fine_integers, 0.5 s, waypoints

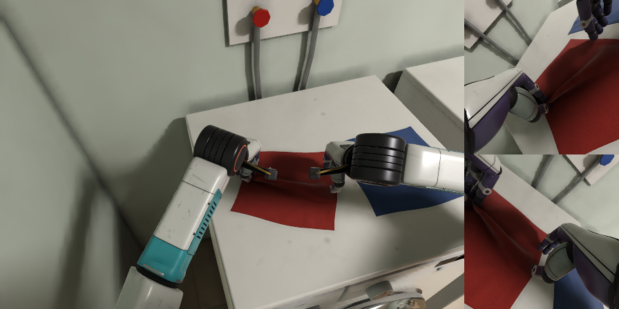R 561 -95 34, 0 0 -100, 96 -29 0, 31, tips 15 25 122, 21 71 123, 4 71 123, -12 71 120, -28 73 107. L 637 69 18, 0 0 -100, -83 56 0, 0, tips 15 -39 122, 21 -52 120, 4 -50 123, -12 -48 120, -28 -50 106. Camera 209 194 608, 64 -13 -76, -26 -97 -5
56124,-9473,3351,-25184,-18763,-26,3140,1536,2452,12189,2120,7086,12289,406,7100,12264,-1241,7138,11978,-2765,7322,10747,63709,6922,1843,14778,-27686,23,0,1469,-3879,12165,2089,-5206,12027,412,-5027,12269,-1245,-4792,11988,-2791,-5009,10616

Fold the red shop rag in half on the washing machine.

56653,-9196,319,-25175,-18774,-14,3161,1542,2420,12196,2117,7106,12291,408,7150,12280,-1243,7132,11980,-2765,7327,10746,63707,6911,1824,14757,-27697,23,35,1789,-6026,11175,2030,-4193,11627,475,-4400,11987,-1244,-4826,11985,-2777,-5049,10605
